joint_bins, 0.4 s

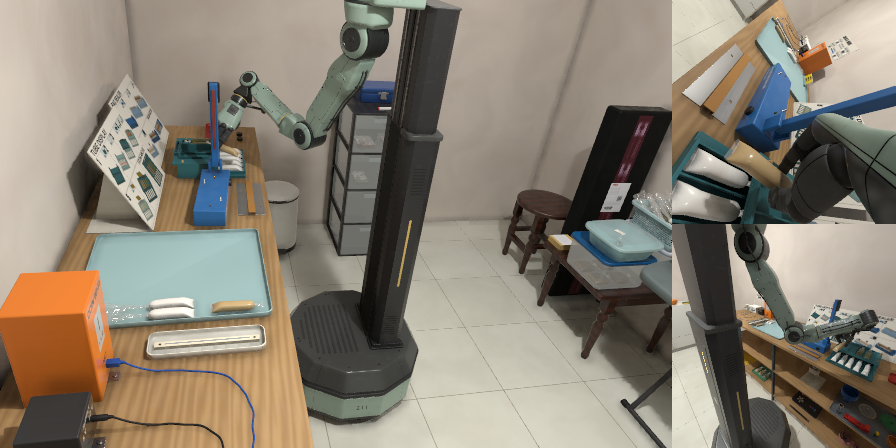R joints 53 24 90 50 -111 -115, 514 -320 121, 43 -10 -90, 29 96 4, 9, tips 20 37 148, 22 75 150, 8 54 76, -13 52 67. Torso joints 672. Base. Camera 475 1508 836, -21 -84 -50, -98 18 9

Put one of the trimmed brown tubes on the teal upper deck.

102 178 52 97 124 98 0 128 128 128 128 128 128 128 128 128 128 128 128 128 128 128 128
